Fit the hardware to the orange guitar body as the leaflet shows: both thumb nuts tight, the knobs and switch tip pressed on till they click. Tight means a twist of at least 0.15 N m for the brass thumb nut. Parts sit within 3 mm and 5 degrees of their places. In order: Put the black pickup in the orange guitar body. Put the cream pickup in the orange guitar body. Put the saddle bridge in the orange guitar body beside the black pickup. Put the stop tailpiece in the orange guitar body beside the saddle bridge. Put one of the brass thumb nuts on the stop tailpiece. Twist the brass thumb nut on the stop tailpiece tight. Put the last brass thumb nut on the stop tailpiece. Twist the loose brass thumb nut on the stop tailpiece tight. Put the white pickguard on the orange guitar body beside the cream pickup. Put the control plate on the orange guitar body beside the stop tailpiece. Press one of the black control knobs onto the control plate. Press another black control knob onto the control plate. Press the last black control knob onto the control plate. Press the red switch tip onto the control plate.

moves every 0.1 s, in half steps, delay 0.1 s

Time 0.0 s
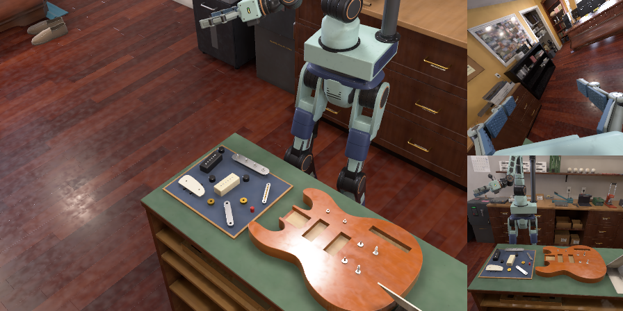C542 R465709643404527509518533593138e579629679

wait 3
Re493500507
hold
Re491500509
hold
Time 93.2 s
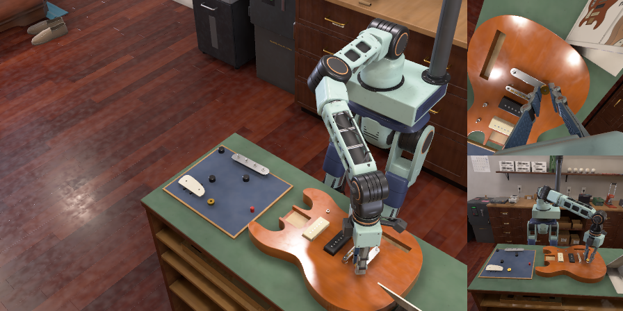C542 R563789459500600500497500400021e550703545

R500500500500556500500
R500500500500558500500
R500500500500556500500
R500500500500552500500e501498499
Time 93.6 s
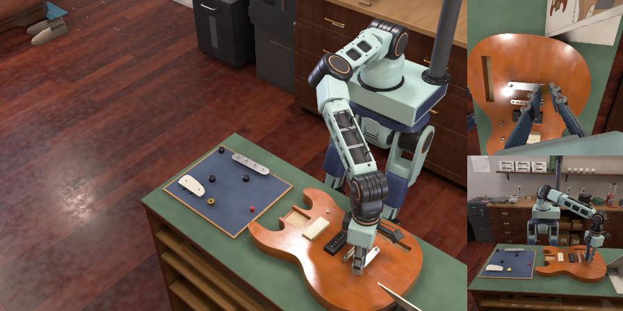C542 R563789459500600499456499410021e551702545

R500500500500546500500
R500500500500528500500
hold
hold
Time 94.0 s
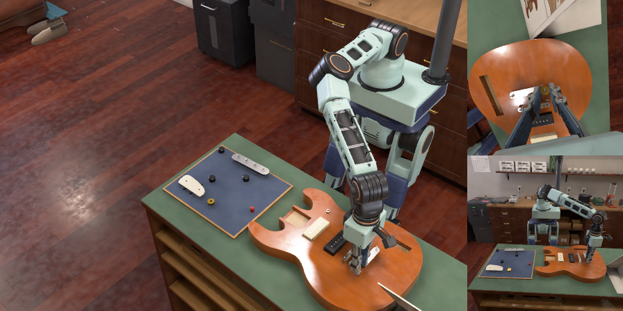C542 R563789459500600499433500425021e551701545

R500500500500500500514
R500500500500500500505
hold
hold
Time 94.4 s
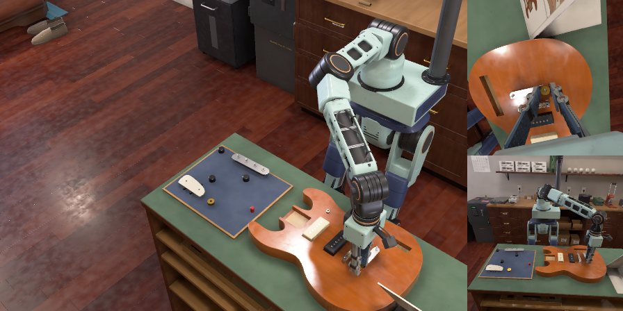C542 R563789459500600499433500425026e551701545

R500500500500500500504
hold
hold
hold
hold
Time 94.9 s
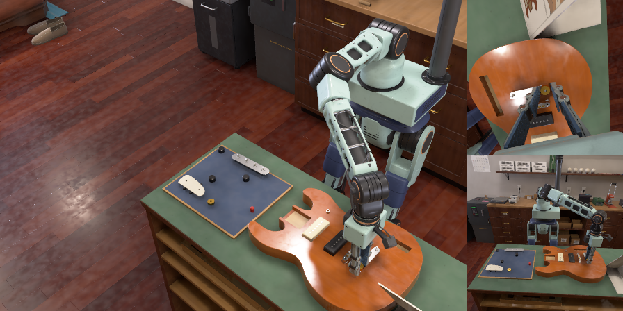C542 R563789459500600499433500425030e551701545

hold
R500500500500500500470
hold
hold
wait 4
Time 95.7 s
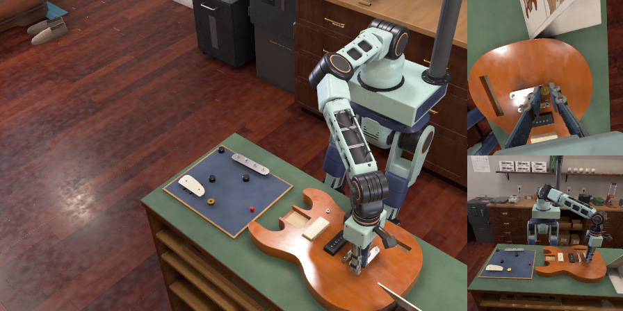C542 R563789459500600499433499425021e551701545

hold
R500500500500506500500
R500500500500516500500
R500500500500524500500
R500500500500528500500
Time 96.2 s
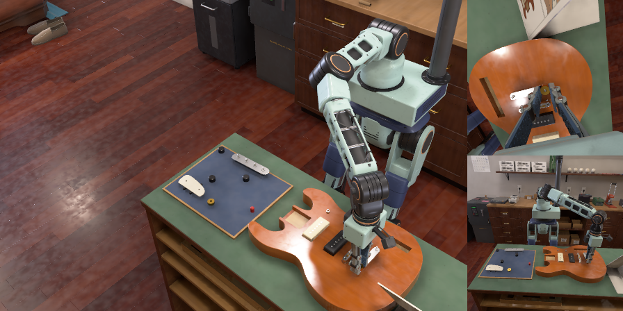C542 R563789459500600499430499429021e551701545

R500500500500524500500
R500500500500516500500
R500500500500510500500
R500500500500510500500
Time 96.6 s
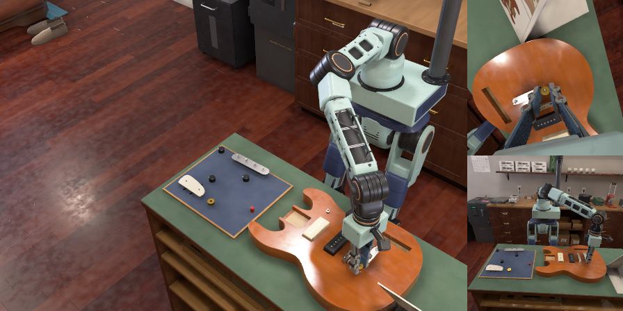C542 R563789459500600499419499442021e552700545

R500500500500510500500
R500500500500510500500
R499500501500510500500
R499500501500510500500
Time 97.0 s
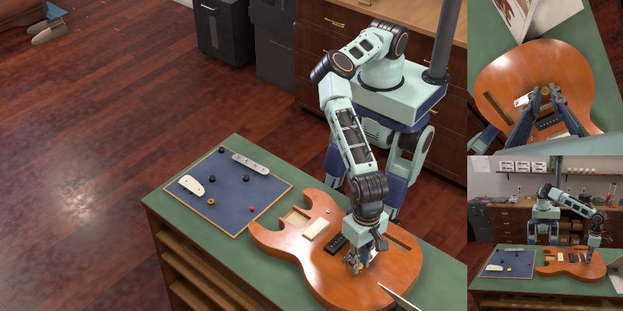C542 R563789459500600499415499447021e552699545

R500500500501510499500
R500500500501510501500e500506500
R500500500501510501500
R500500500499496499500
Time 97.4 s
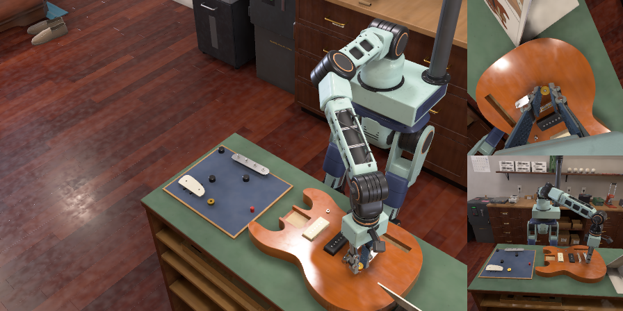C542 R563789459500600500412500453021e552700544

hold
hold
hold
hold
R500500500500500500514
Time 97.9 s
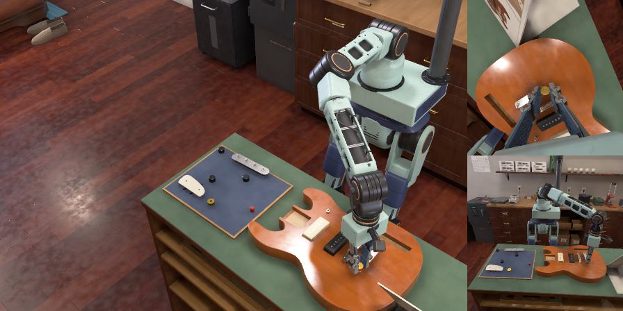C542 R563789459500600499412500452021e552700545

R500500500500500500505
hold
hold
R500500500500500500504
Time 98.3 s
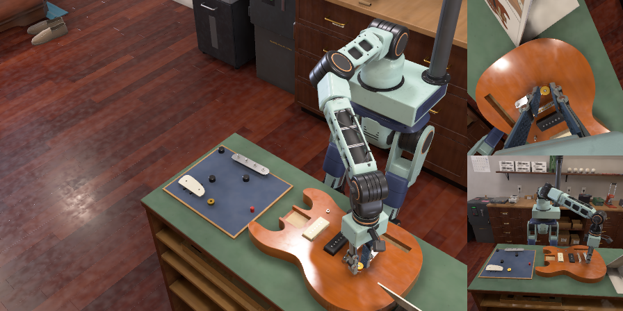C542 R563789459500600499412500452026e552700545

hold
hold
hold
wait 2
R500488500
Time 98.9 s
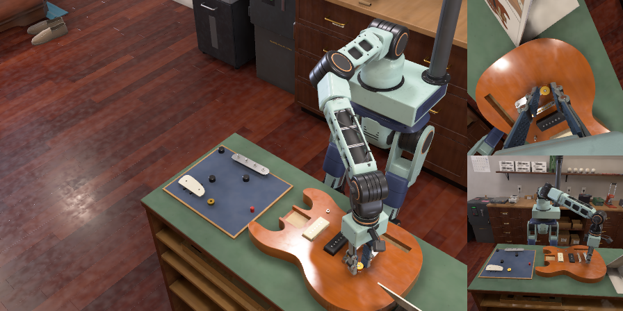C542 R563789459500600499412500452030e552700545

R499476501500500500522
R493468505
R485470511
R463478526501498499500
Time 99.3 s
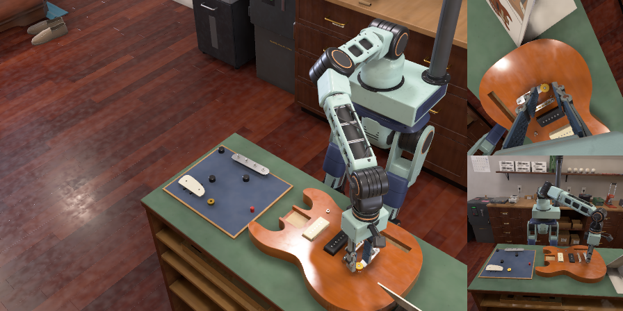C542 R562785460500600499412500452042e551697546

R440484545501494499500
R422488556500488500500
R417492562500482500500
R414496565501478499500e448490561
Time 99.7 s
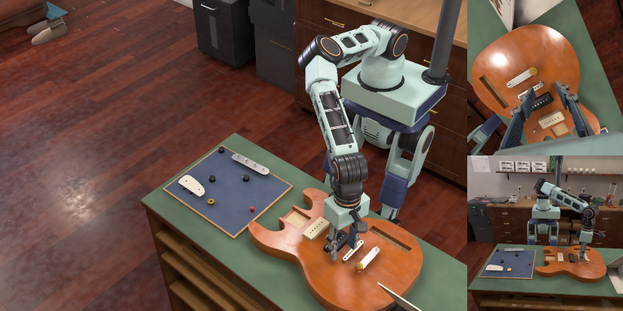C542 R548781470500600499416500446052e541690558

R413498564501474499500e449498562
R413498564501472501500e456498560
R415500564501472501500e460500559
R413502564500472500500e463502558
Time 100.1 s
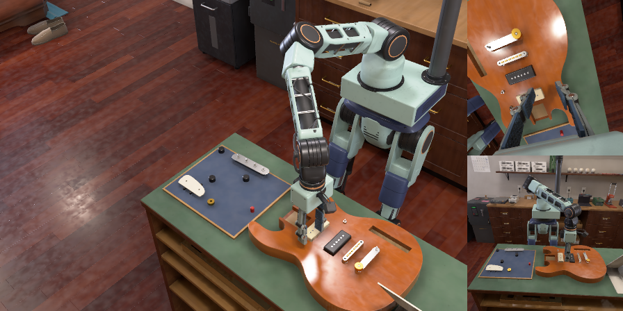C542 R531780483500600499426500432052e533690569

R413502564501472499500e467504557
R414502565503472500500e470510554
R415504564501472501500
R413508564500472500500
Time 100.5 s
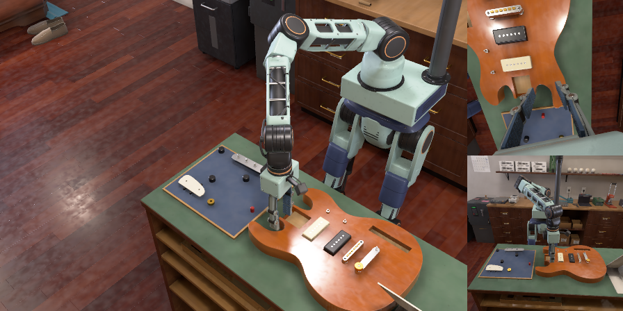C542 R512781497500600500443500418052e525691581

R413508564500472500500e478514548
R413508564500472500500e480518546
R414508562500472500500e482518541
R414510565501474501500e485520538
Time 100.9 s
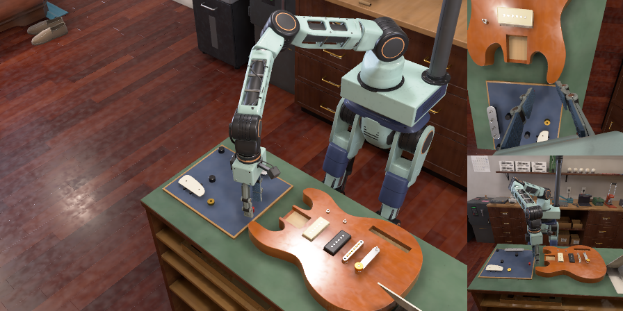C542 R493782511501600500462500407052e520694593

R414514565501476501500e486524533
R418514561500480500500e489524527
R423516555499486501500e490524523
R437516546500492503500e492522515
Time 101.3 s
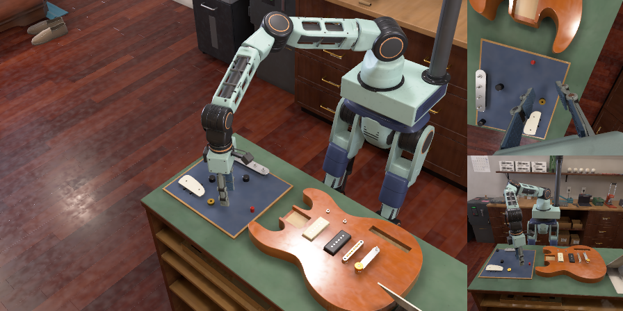C542 R474785525501600500479500402052e517699600

R452514535
R469512523
R481510515
R490504508
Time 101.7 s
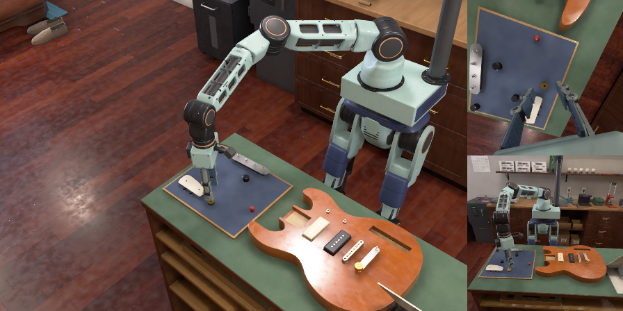C542 R463788533500600500483500401052e516703602

hold
hold
hold
hold
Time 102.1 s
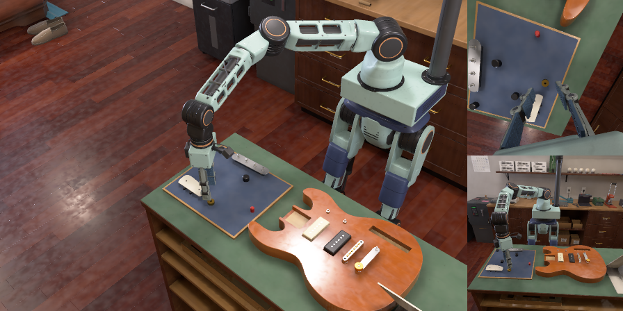C542 R462789534500600500483500401052e515703602

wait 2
R500508500500500500484
R499518499
R499534499
R500544500
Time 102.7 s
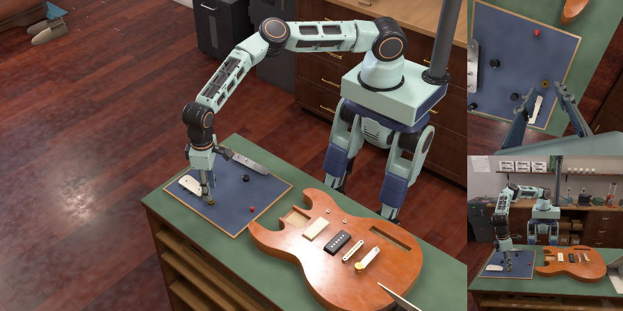C542 R462792534500600500483500401036e515705602

R501544501
R500536500
R500524500
R500514500
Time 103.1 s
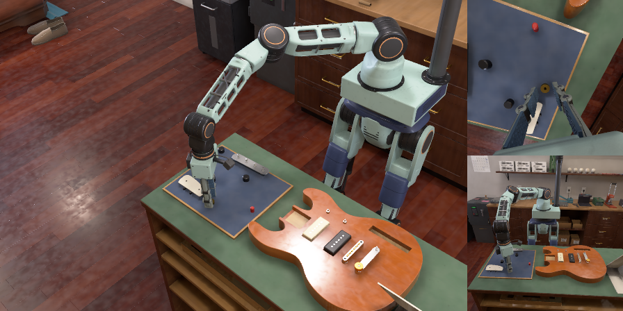C542 R462800534500600500483500401036e515708601

R500506500
hold
hold
R500500500500500500475
hold
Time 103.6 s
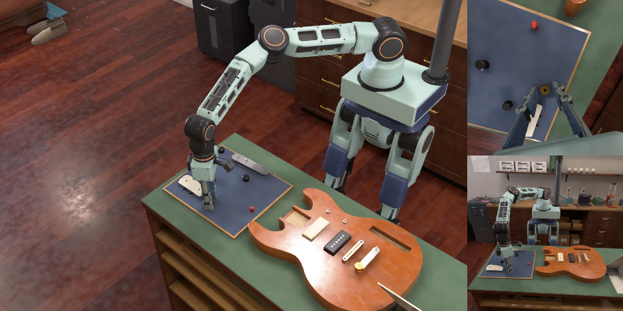C542 R462801534500600500483500401036e515709601

hold
hold
hold
hold
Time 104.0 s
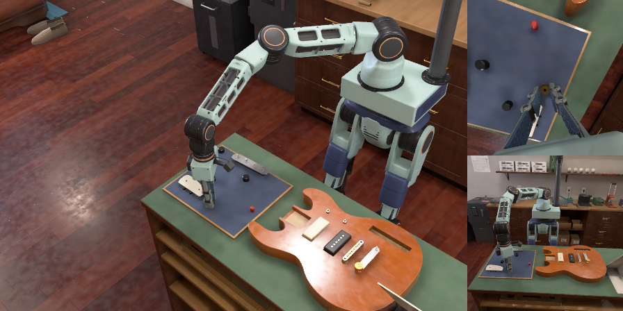C542 R462801534500600500483500401021e515709601

R500494500e499504504
R500482500
R500468500
R500454500
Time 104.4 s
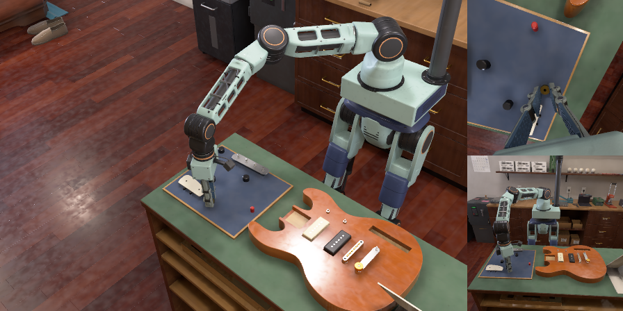C542 R462799534500600500483500401021e515708602

R500454500
R500468500
R500482500
hold
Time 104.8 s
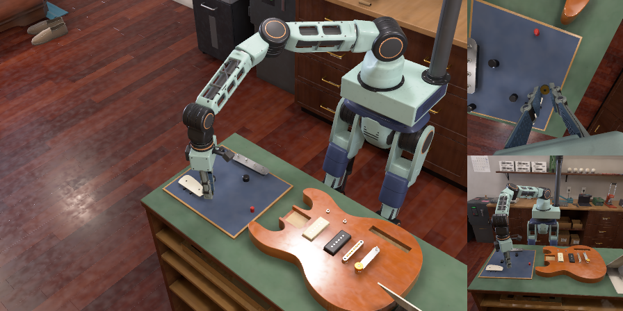C542 R462791534500600500483500401021e515704602

hold
hold
R511498494
R526492486500498500500
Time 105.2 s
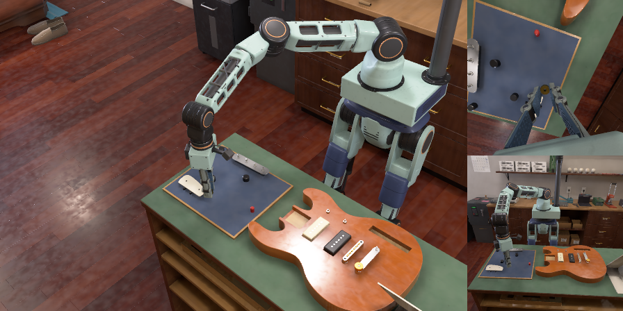C542 R462790534500600500483500401021e515704602

R550486475500496500500e502484507
R572484462499492499500
R586484456500484497500
R595482451501478499500e508476488
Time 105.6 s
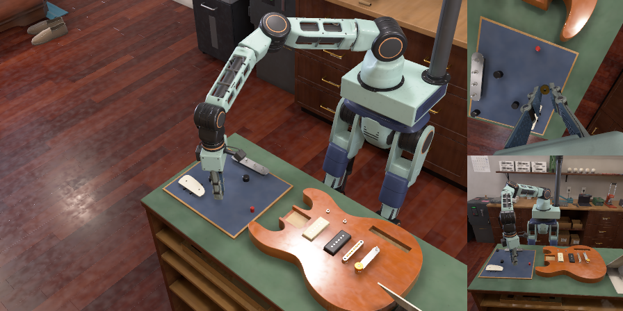C542 R472788529499600500486500401021e516700603

R597486450501472499500
R597488450500466497500
R597490450499466499500e509486476
R598490448499466499500e510490471
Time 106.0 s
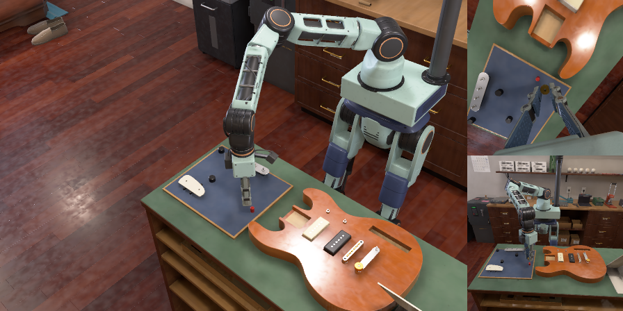C542 R493785518500600501507501400021e518694599

R598492448500464497500e511494464
R597492450501464499500e514494458
R598494448500464500500e515496454
R598494448499466499500e516500452
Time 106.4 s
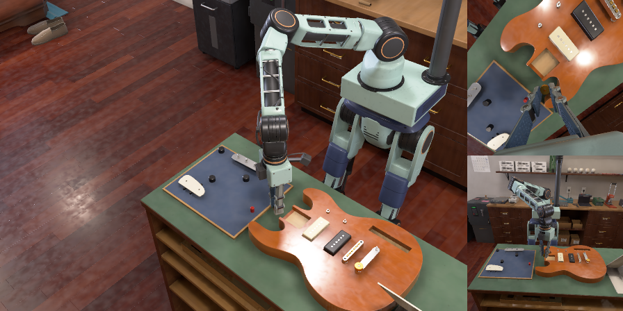C542 R515783507500600501534501406021e521692592

R597496450499466499500e519500450
R597496450499466499500e523502445
R598498448499466499500e525506442
R597498450500466500500e530506440
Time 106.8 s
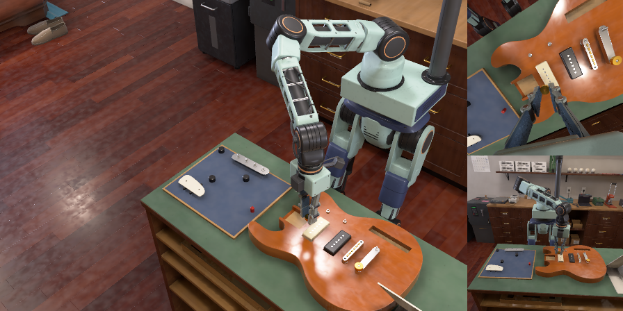C542 R536782495500600500557500418021e525692580

R597500450500466500500e534510436
R597502450499468499500e536512436
R592504452499476499500e539512439
R587504455499484499500e541510443
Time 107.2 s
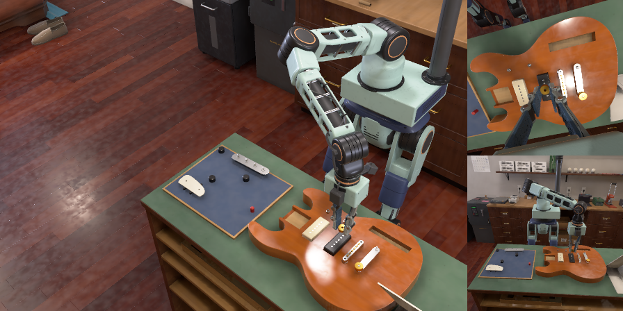C542 R558782484500600501576500435021e533694566

R575506462499490499500e536514452
R557506470
R536506481
R522504488
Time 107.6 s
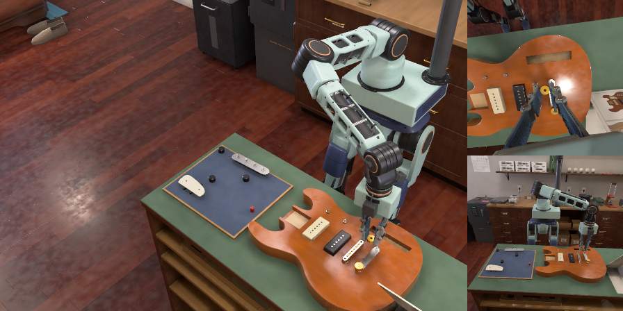C542 R575783475501600500581500442021e542697554

R510502495
R501500499500500500500
hold
hold
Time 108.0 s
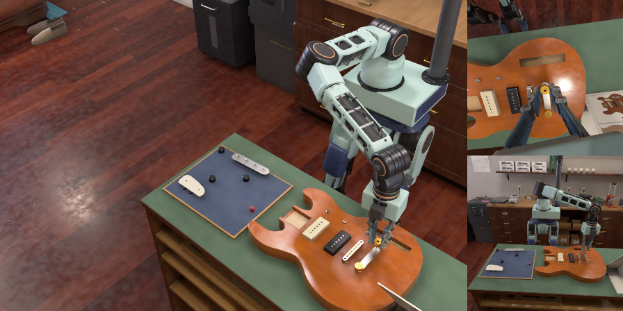C542 R577784474501600500581499442021e543697553

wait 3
R500502500
R500506500
R500508500
R500508500
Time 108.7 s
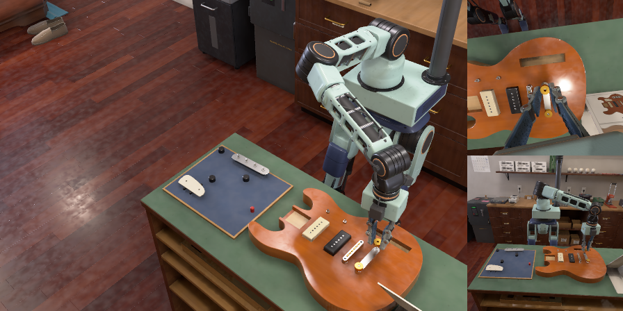C542 R577784474501600500581500442021e543697553

R500508500
R500510500
R500510500
R500510500
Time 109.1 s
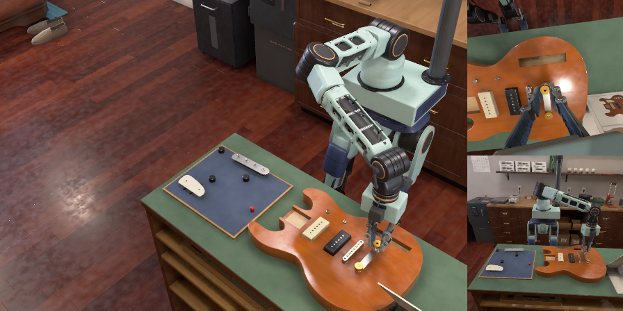C542 R577786474501600500581500442021e543698553

R500510500
R500510500
R500508500
hold
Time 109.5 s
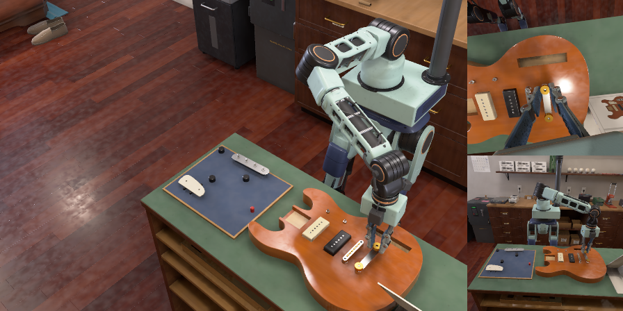C542 R577788474501600500581500442021e543699553

R500500500
hold
hold
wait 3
R500500500500504500500
